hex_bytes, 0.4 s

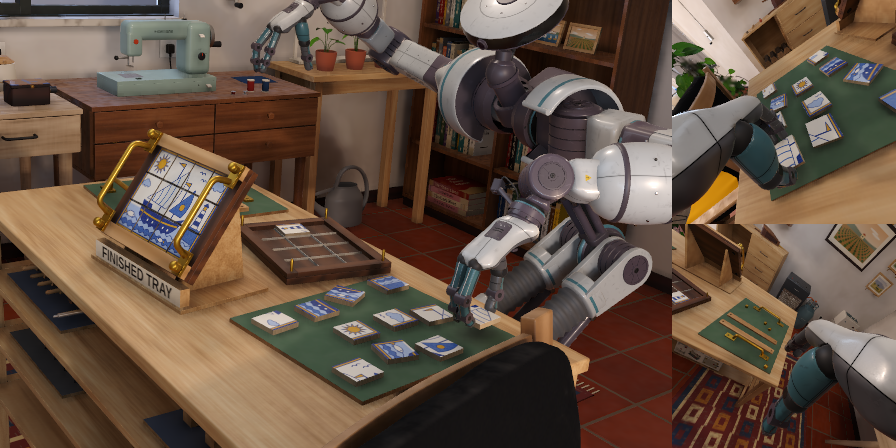R -103 399 2404, 0 100 0, -84 0 -55, 119, tips 21 -14 152, 30 130 154, 6 130 155. L 295 640 1472, 0 100 0, 74 0 67, 54, tips 21 -22 153, 30 -96 154, 5 -96 154. Base. Camera 693, 2 32 95, 100 -8 0

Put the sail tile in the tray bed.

8008008008008008000008008008008008008008008008009FC7FF6AA8077FFA60AB4800800800800800800800800800800800800
